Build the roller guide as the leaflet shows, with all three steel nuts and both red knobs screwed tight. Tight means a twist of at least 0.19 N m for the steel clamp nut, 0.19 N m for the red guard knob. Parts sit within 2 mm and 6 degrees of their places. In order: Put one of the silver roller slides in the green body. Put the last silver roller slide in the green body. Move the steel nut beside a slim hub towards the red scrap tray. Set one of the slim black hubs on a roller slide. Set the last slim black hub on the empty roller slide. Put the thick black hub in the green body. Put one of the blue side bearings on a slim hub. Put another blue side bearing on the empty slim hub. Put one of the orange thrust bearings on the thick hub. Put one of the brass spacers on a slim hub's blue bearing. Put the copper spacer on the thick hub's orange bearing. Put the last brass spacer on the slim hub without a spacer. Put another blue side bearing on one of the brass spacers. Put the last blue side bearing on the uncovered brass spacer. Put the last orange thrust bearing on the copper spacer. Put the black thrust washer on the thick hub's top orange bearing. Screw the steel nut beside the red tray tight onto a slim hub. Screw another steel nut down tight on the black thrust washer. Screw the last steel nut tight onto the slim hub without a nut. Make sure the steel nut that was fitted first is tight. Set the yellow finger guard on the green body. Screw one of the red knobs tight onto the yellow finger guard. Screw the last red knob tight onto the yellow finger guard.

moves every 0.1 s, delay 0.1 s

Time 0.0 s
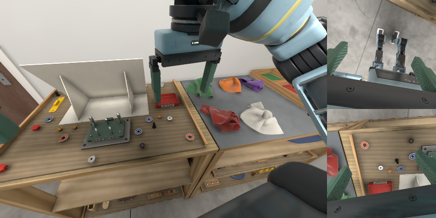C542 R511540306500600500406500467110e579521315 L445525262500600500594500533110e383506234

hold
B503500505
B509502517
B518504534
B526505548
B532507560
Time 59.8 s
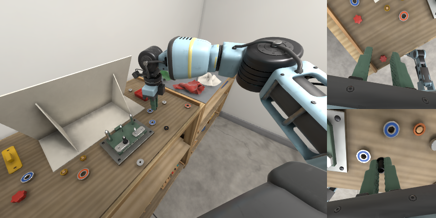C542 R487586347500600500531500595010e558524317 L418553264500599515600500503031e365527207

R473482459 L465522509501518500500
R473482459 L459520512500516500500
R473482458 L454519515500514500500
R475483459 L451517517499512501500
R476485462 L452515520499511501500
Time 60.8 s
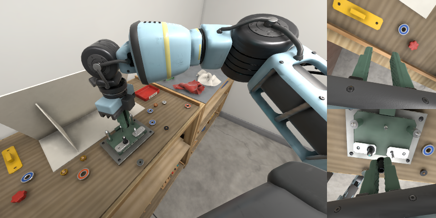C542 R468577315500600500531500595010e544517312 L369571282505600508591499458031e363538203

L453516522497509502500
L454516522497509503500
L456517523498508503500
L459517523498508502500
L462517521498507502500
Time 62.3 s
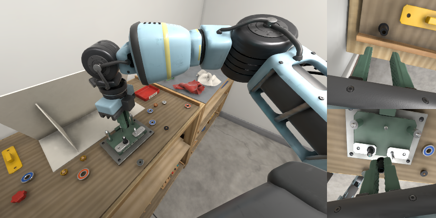C542 R468577316500600500531500595010e545517312 L335590299500600500578500438031e371542232

R512497510
R511500508
R507507505
R502513501e500502501
R500510499
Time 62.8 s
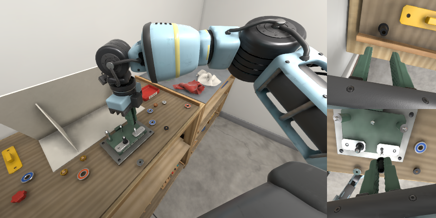C542 R473579319500600500531500595010e549517314 L335590299500600500579500438031e371542232

hold
hold
hold
R500503501
R500506502
R500510502
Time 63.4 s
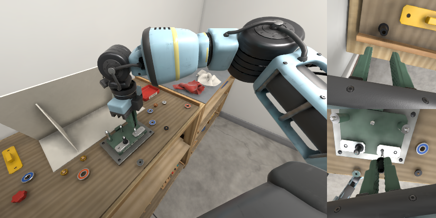C542 R473581320500600500531500595010e549518314 L335590299500600500579500438031e371542232

R500511501
R500513500
R500514500
R500514500
R500513500
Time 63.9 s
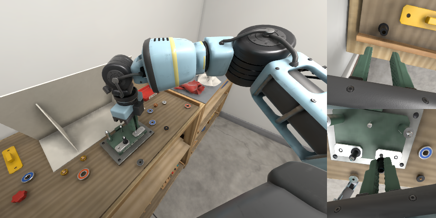C542 R473588320500600500531500595010e549522315 L335590299500600500579500438031e371542232

R500513500
R500513500
R500508500
hold
hold
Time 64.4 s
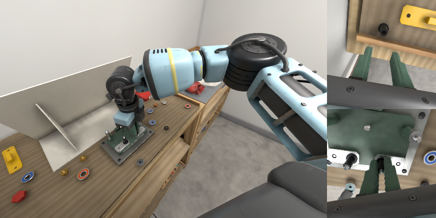C542 R473593320500600500531500595010e548524315 L335590299500600500579500438031e371542232

R500502500500500500538
hold
hold
hold
hold
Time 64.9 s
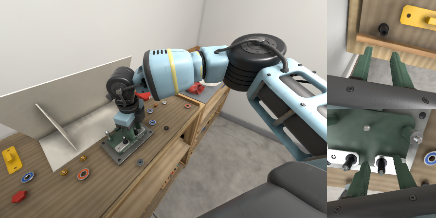C542 R473594320500600500531500595048e548524315 L335590299500600500579500438031e371542232

hold
R500494501 L503497505
R500485501 L510492513
R501478504501496505500 L512494516
R502478509503487513500 L509504513500499500500
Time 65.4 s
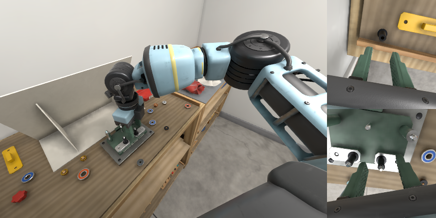C542 R473588321497600501529500596048e551522315 L338588303500600500578500438031e373541236

R503482514504480519500 L505508507
R504488516503478523500 L502505503
R505495516501477524500
R506497516499476525500
R506498515496477524500
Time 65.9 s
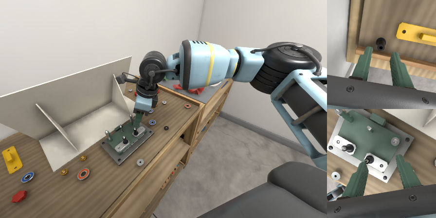C542 R475582329457590494487500599048e575532318 L339590305500600500579500439031e374542237

R507499514494477523500
R507500512493477523500
R508501511491476523500
R508505510488476522500
R508509508486476520500
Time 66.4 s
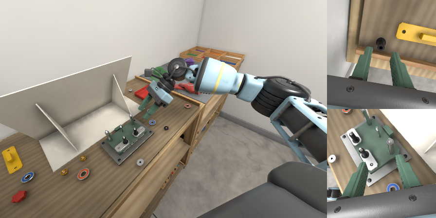C542 R479583335434562458446501584048e580554317 L339590305500600500579500439031e374542237

R506513504487478518500
R503516501489483514500
R501514499492489509500
R500507499496495504500
hold
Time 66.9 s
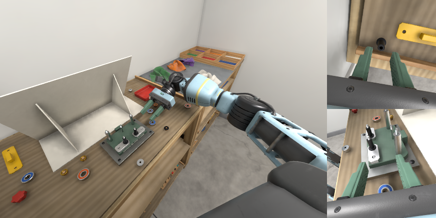C542 R481589337437537431426500567048e567565317 L339590305500600500579500439031e374542237

hold
hold
L500510500e499501498
L500520499
L499524499501500500500
L499523499
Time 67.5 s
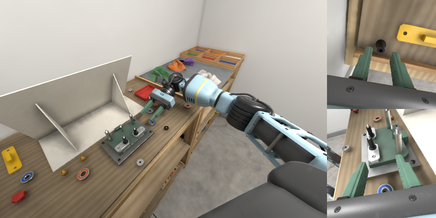C542 R481589336438537431426500567048e567565317 L339595305500600500579500439031e374544236

L499519499
L499512500
L500506501
hold
L500500500
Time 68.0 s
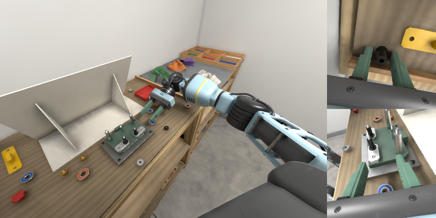C542 R481589336438537431426500567048e567565317 L339602305500600501579500439031e373547236

hold
L500500500500500500468
L500500500
hold
hold
L500498500
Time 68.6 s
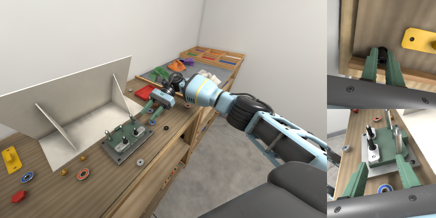C542 R481589336438537431426500567048e567565317 L339602305500600501579500439013e373547236

L500489500
L502479499
L513478493501496500500
L523482485501492499500
L530486478502489498500e482495461
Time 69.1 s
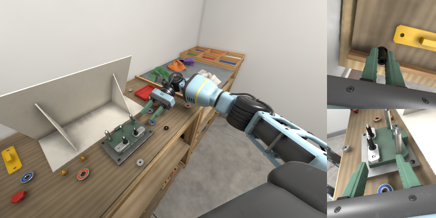C542 R481589336438537431426500567048e567565317 L344594302500600502582501443013e370544228

Re500496501 L536489474503487497500e484497456
L540493472504486497500e486500457
L541493472504486497500e490500458
L542494471504485496500e493501462
L544491472504484497500e495498463
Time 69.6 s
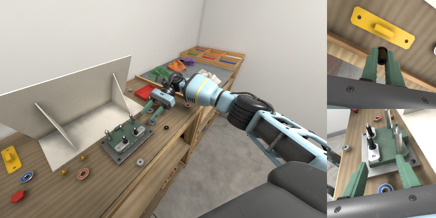C542 R481588337437537432426500567048e567564317 L365589287502599510594501467013e363544205

L545494473503484498500
L547493477503483498500
L548492482502482499500
L550493488501482499500
L550494497500482499500
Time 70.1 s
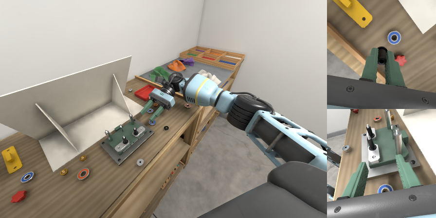C542 R481589337438537431426500567048e567564317 L390585276499599516600501498013e362543197

L549494506499482499500e503494533
L547492515499482499500e507491545
L545489521499483499500
L543488525499484500500
L541488529499484500500
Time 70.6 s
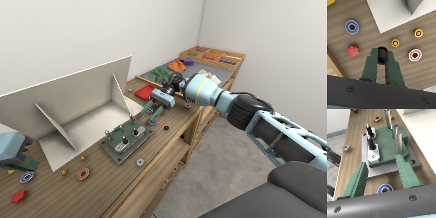C542 R481589336438537431426500567048e567564317 L416579285495599513595501531013e367538221

L540490532499484499500
L539491534499485498500e528490549
L538492535498485498500e532488546
L538493536498485498500
L538495536498486498500
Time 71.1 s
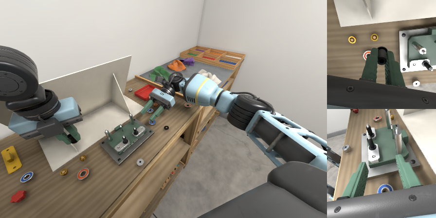C542 R481588337437537432426500567048e567564317 L437575303494600508582500557013e383533248

L539497535497486497500
L539496535497486497500
L536498535497487497500
L529504529498489497500e535498522
L516513517499493497500
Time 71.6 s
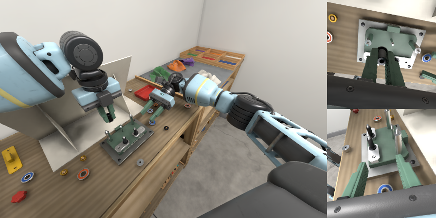C542 R481589337438537431426500567048e567564317 L457574321499600500565501576013e405532266

L506515508
L501511503
hold
hold
hold
hold
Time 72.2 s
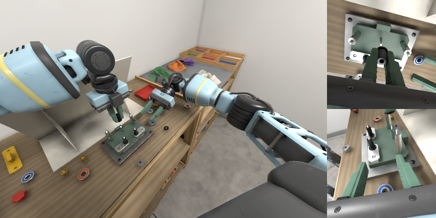C542 R481589337438537431426500567048e567564317 L459578324500600500563500577013e407535267

L499509500
L498516500
L498517499
L499514499
L500512499
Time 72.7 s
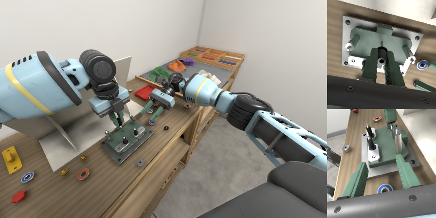C542 R481589337438537431426500567048e567564317 L458585323500600500563500577013e406538267

L501511499
L500512500
L500512500
L500511499
L500511499
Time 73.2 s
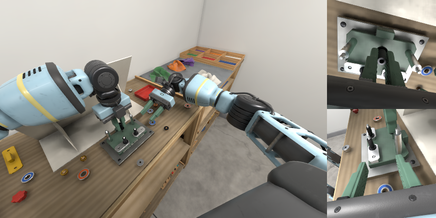C542 R481589337438537431426500567048e567564317 L458591323500600500564500577013e405542267

L500512499
L500512499
L500507499
hold
hold
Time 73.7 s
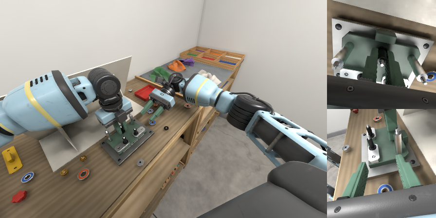C542 R481589337438537431426500567048e567564317 L458596323500600500563500577013e405544267

L500501499500500500535
hold
hold
hold
hold
hold
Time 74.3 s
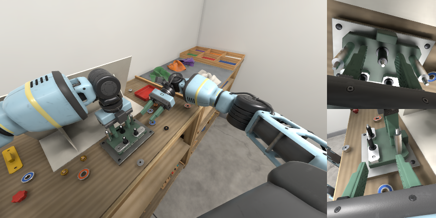C542 R481589337438537431426500567048e567564317 L458596323500600500563500577048e405544267

L500494500
L500483500e500487500
R501499501506499495500 L498470498500501501500
R502497502516498486500 L494461494501502502500
R503495503523498480500 L486461486502504503500
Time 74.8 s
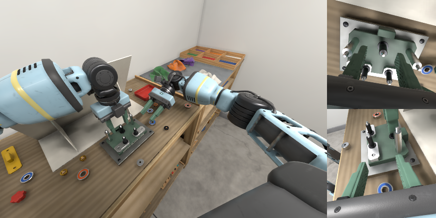C542 R482588337443551435425500566048e568559318 L457583322499600501565500576048e404537266

R503496504525498478500 L475469476503507504500
R504496505526498478500 L467479470504509504500
R504495505526498478500 L463489468504509504500e461493468
R506498504526498478500 L462498468503509503500e462497465
R508503503526498478500 L461504468501509502500
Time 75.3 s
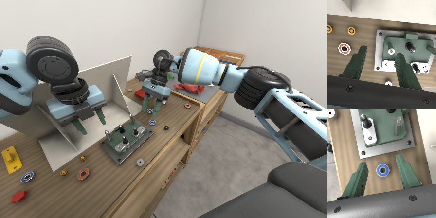C542 R484587339475592470423500563048e566540319 L440574307493599509576499565048e387532252

R508509503524498480500 L459508467500509501500
R506513504520498484500 L459511467500509501500
R504510504514499489500 L459512467501508501500
L459511467500508501500
R500501500502500499500 L459510468500509500500
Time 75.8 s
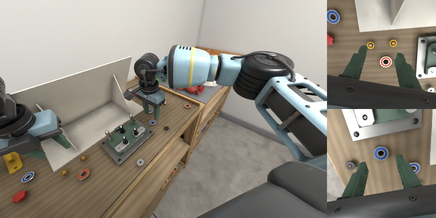C542 R487591341500600500421500561048e561533319 L417580289492599512585500552048e369538227

L459509470500509500500
R500500500 L457507474500509501500e486503448
L456506480500509501500
L454505488500508500500
L451505495500507500500
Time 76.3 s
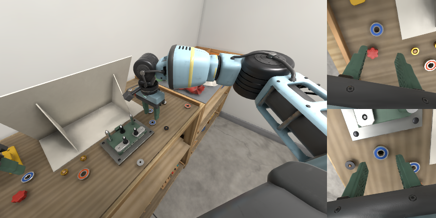C542 R487591341500600501421500561048e561533319 L393583276495599514593500537048e362541200

L450504503500507500500
L450502510499506500500
L454501519498505500500
L459501528498504500500
L465501536497503500500e504496537
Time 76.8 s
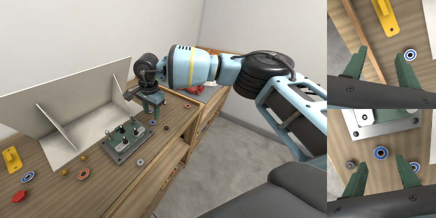C542 R487591341500600501421500561048e561533319 L367585283497599512596499526048e362543201

L472502541497501500500e507495546
L477502545496501500500e512496552
L482504546496501500500e516498556
Re500498500 L487502544497500500500e520497554
L491503538496500500500e524498550
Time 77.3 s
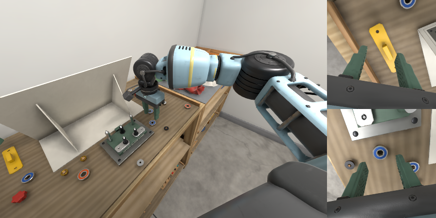C542 R487591341500600500421500561048e561532318 L355586306500600505597499525048e369541228

L493501534497500500500
L495507528497500500500
L497512522
L499512514499500501500
L500507506
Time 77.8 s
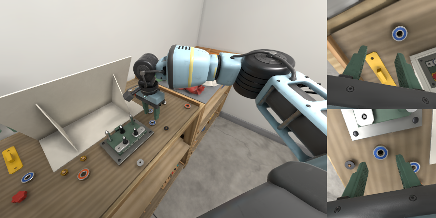C542 R487591341500600501421500561048e561532318 L352591319500600500597500524048e382541248

hold
hold
hold
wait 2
L501499501
hold
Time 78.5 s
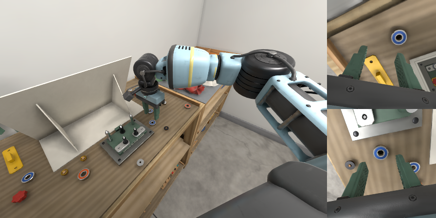C542 R487591341500600501421500561048e561532318 L352591319500600500597500524048e383541249

hold
hold
R500510500
R500520499499500500500
R501524500
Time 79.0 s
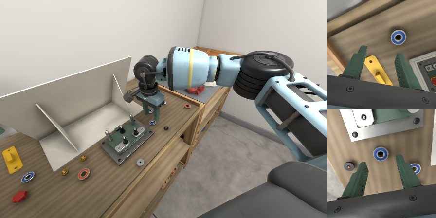C542 R487596341500600500421500561048e561535319 L352591320500600500597500524048e383541249

R501522501
R501518500
R500512500
R500505500
hold
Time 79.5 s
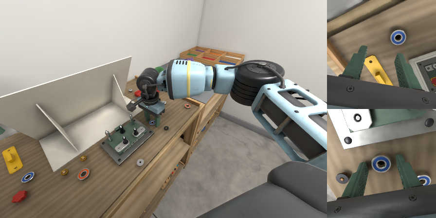C542 R487604341500600500421500561048e561539319 L352591320500600500597500524048e383541249

hold
R500500500500500500460
R500500500500500500460
R500500500500500500460
R500500500500500500468
hold
